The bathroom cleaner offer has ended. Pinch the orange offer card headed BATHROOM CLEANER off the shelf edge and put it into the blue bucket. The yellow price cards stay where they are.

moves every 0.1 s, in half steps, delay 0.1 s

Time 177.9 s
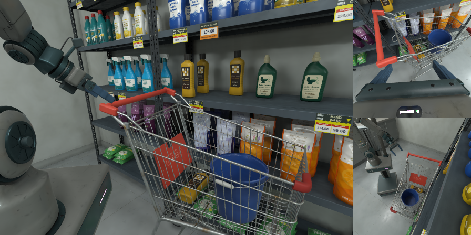C517 R446529406552566553568505427110e431435309

hold
R500496500
R500484500e500486500
R500470500e499468502
R500458500e500456500
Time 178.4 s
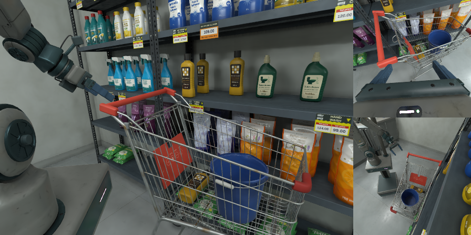C517 R446526406553566553568505427110e431434308

R500448500e501456494
R500444500e502458490
R501450498e501458494
R500458500e500458500
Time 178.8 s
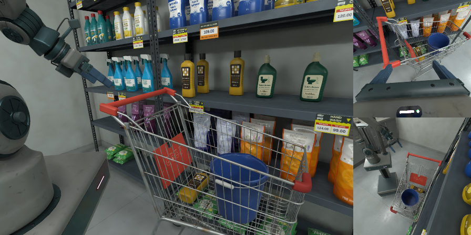C517 R446516406552566553568505427110e432425307

R500460500e499458502
R500460500e499458502
R501460498e499458502
R500460500e501456503
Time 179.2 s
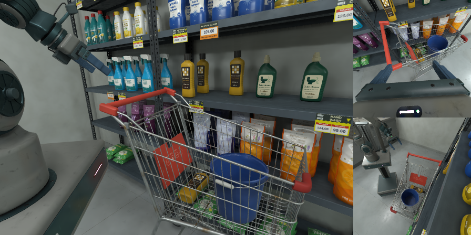C517 R446507406552566553568505427110e431416307

R500458500e500456500
R500458500e499456502
R500464500e499456506
R500476500e499462511
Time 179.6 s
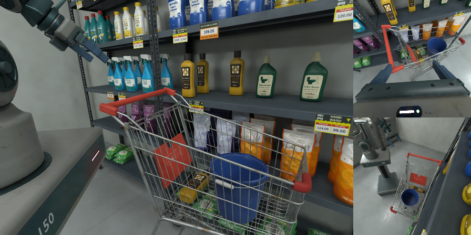C517 R446498406552566553568505427110e431407307

R500490500
hold
hold
hold
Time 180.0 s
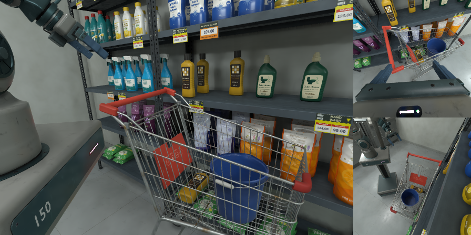C517 R446496406552567553568505427110e431402309

hold
R515494511
R532490526501500498500
R554488545501498498500
R569484559501498498500
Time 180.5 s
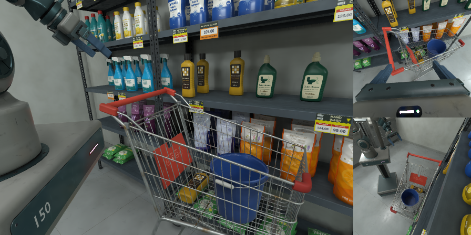C517 R449495409553566553568505427110e431402310

R578480568502498496500
R582480570503496495500
R582480570
R582478570504496497500
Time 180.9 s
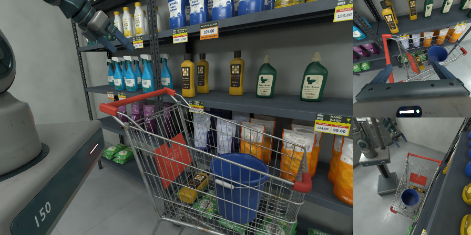C517 R464492422553565555569504428110e431402320

R581478572504496495500
R581480572503496495500
R581480572503496495500
R581478572503496495500
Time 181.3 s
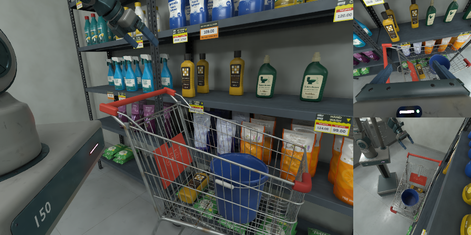C517 R481488437553563557571503430110e434403332

R581478572504498495500
R582480574504496495500
R579482575503496495500
R579480575503496495500e534528565
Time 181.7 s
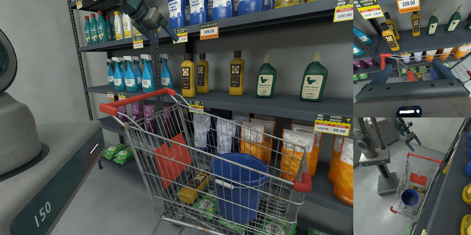C517 R498484452554560559573502431110e439407346

R579480575504496495500e542530562
R579482575504496495500
R582484574504498495500
R579484575504498495500
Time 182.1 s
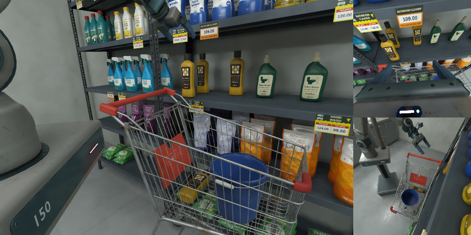C517 R515480468554558561575501433110e449413359

R576486578503496495500
R575488575
R567492569503498499500
R554494559503498499500
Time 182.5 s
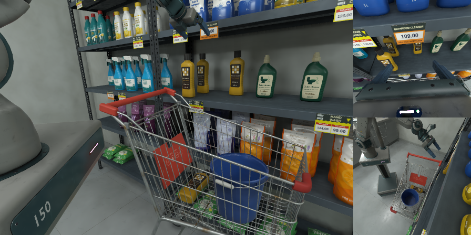C517 R531477484554556563576500435110e464425369

R539496545
R526496530
R513498515
hold
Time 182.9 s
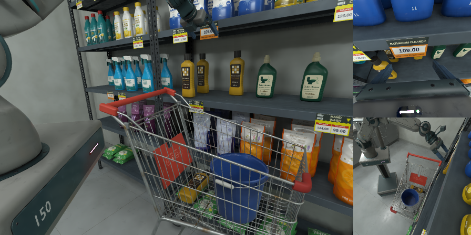C517 R540476493554555564576500435110e473436376

hold
hold
R503502512501502498500
R508506526
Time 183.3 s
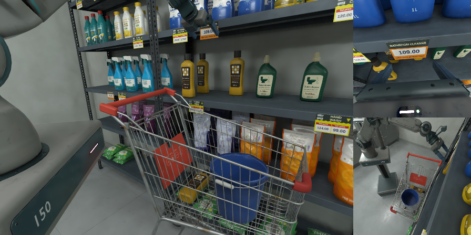C517 R541476494554555564576500435110e474436377

R516510536
R525508536
R525504527
R518502517
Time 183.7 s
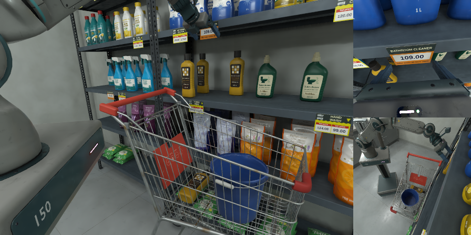C517 R544478500555554563576500435110e476445383

R509500509
hold
hold
hold
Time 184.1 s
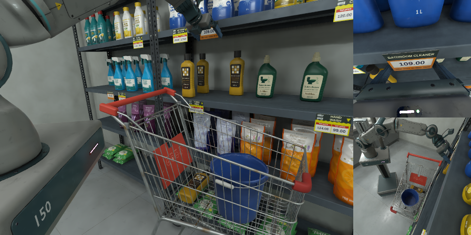C517 R546478503555554564576500435110e478451386

hold
R500500500500500500486
hold
hold
hold
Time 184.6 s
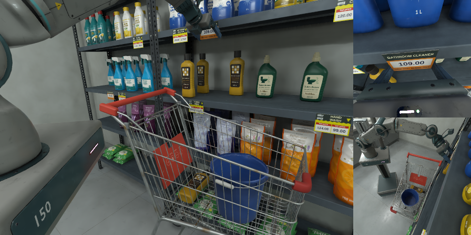C517 R547478503555554564576500435099e478451386

R499498497
R495498491
R488498483
R478500472
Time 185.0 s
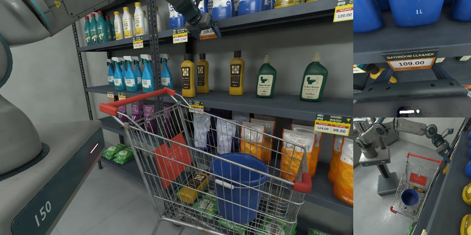C517 R546478502555554564576500435099e477450386

R472502460
R468504447
R466508440
R477510445
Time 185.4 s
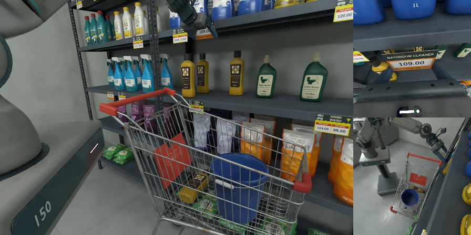C517 R540479493555554564576500435099e473437378

R488512459
R497510479
hold
hold
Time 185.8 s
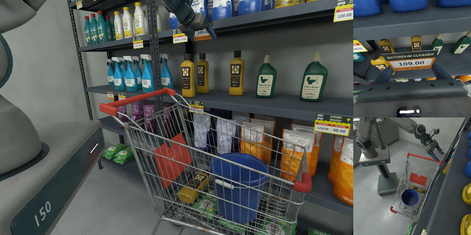C517 R537481486555554564576500435099e468429372

hold
R508510484502502501500
R517520464501504503500
R528538440496504503500
R536552424494506504500
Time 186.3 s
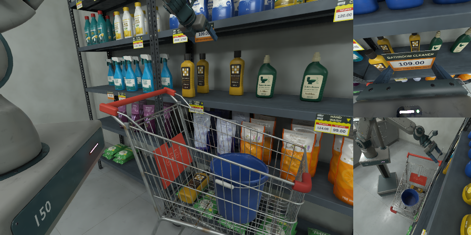C517 R539483483556554563575501434099e468428371

R538568419492508507500
R536576420491510509500
R537584422490510511500
R532588427490510511500
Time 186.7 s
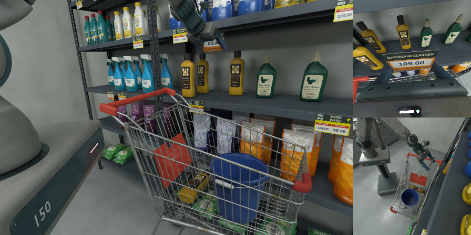C517 R547496467556560557571500430099e469426368

R531592430489512510500
R528594436489512510500
R526598439491512509500
R527598442495512506500
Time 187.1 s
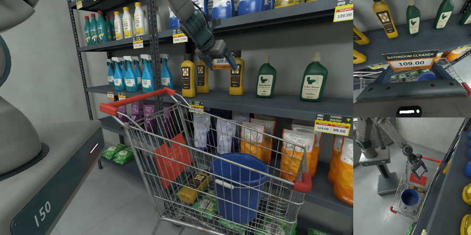C517 R553515452556568548565500424099e473429369

R523600447496512503500
R520600452497512501500e472558578
R519602456496512503500
R520604458495512506500
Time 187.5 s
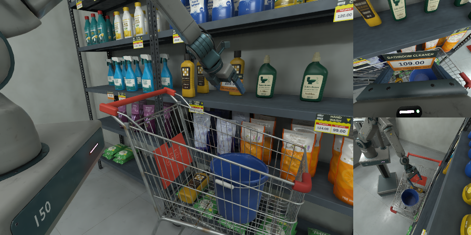C517 R558537441557571541558501419099e470438381

R517610459491512514500
R513614462489512519500
R510616465487510523500
R506616469486510524500
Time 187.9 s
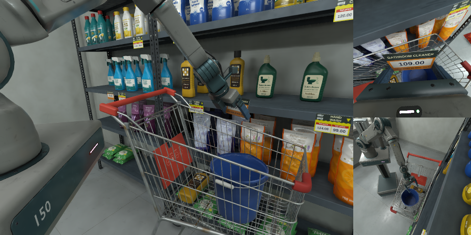C517 R562560433554578532551500414099e478450386

R503614475488510525500
R502612481490508522500
R500602487492506516500
R497590492495506511500
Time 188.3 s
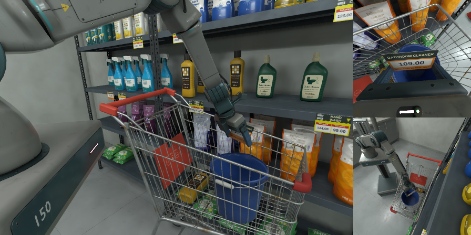C517 R563584428541589521545500411099e498465377

R498566495497504505500
R502544496499502502500
R500520500
R500506500
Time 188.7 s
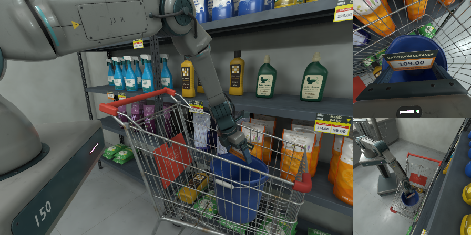C517 R563599427537591517542500409099e503478376

hold
hold
R498522495497500505500
R497544492494502513500e527544475
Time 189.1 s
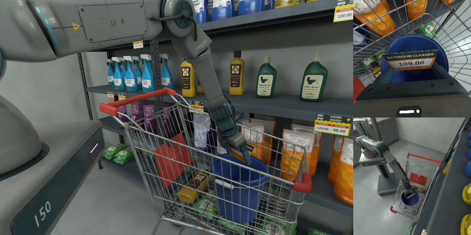C517 R563599427537591517542500409099e503478377

R495564491490502522500e539576463
R494568495488500525500
R494566493489500524500
R494556495492500521500
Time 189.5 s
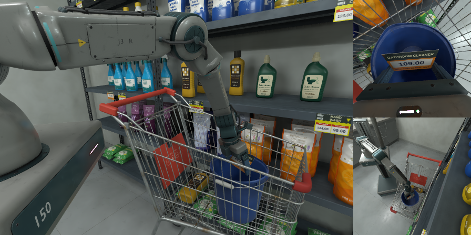C517 R562611425524596511542499409099e510493370

R495544497495500515500
R497530496496500509500
R498516499
hold
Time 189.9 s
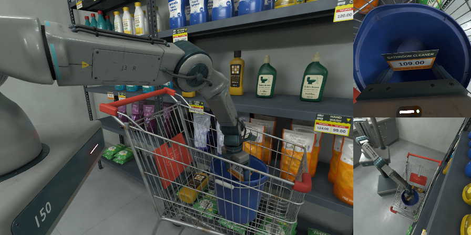C517 R561621424513599506542500409099e511508368

R500500500
hold
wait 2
R500502500
R500514500e500514500
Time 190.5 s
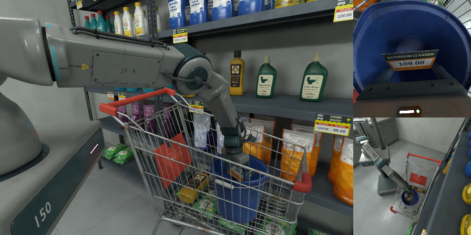C517 R561621425513599506542500409099e511508368

R500530500e500530500
R500544500e500544500
R500552500e499554502
R500556500e497556501
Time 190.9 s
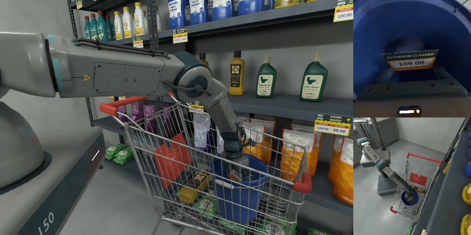C517 R561627425513599506542500409099e511514368

R500550500e500552500
R500544500e500546500
R501540498e500540500
R500540500e500538500
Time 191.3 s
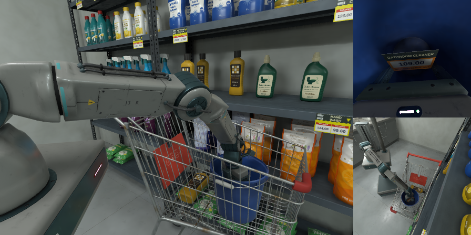C517 R561638425513599506542500409099e511525368

R500542500e500542500
R500538500e500538500
R500526500e503526499
hold
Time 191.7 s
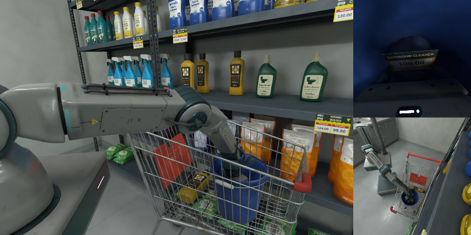C517 R561646425513599506542500409099e511534368

hold
hold
hold
hold
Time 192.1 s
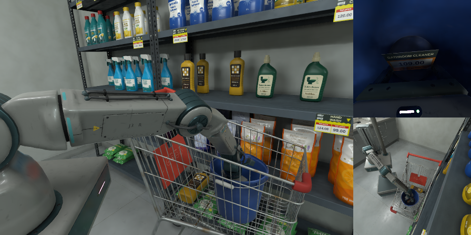C517 R561648425513599506542500409099e511535368

R500498500500500500514
R500492500
R500480500
R501464498
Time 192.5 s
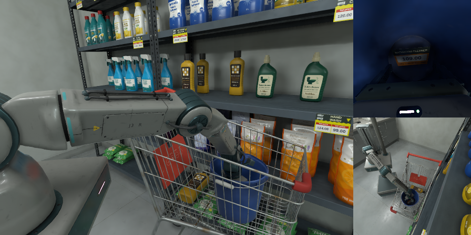C517 R561647425512599506542500409110e511534368

R501440498
R502416501
R501402503
R500396500
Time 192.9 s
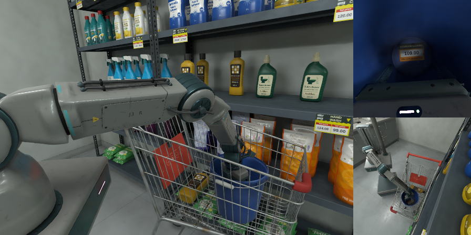C517 R561635425513599506542500409110e513523367

R503394499500500500500
R504392500502500496500
R505394504505500489500
R506392505509500480500
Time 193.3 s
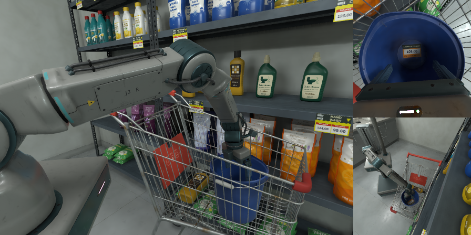C517 R562613425514599507542500409110e512504363

R509396504511500476500
R507404503511500476500
R507426503508500484500
R505448503504500491500
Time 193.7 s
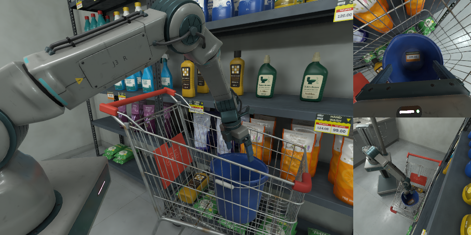C517 R563592425530595514542500409110e506483361

R504474500502500496500
R500492500501500498500
hold
hold
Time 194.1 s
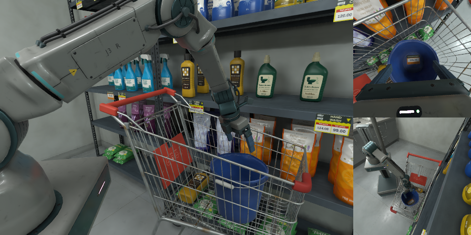C517 R564585426534593516542500409110e503478360

hold
hold
hold
hold
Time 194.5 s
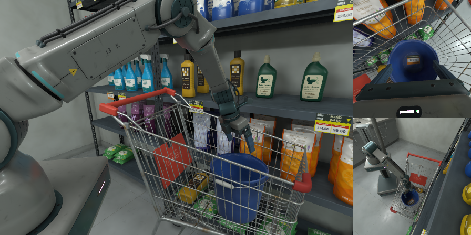C517 R564585426534593516542500409110e503478360

hold
hold
hold
hold
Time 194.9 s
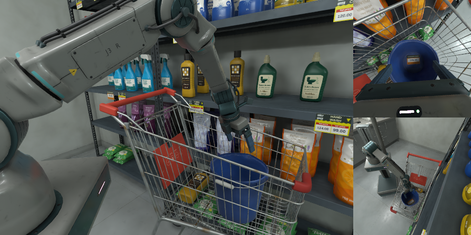C517 R564585426534593516542500409110e503478360

done
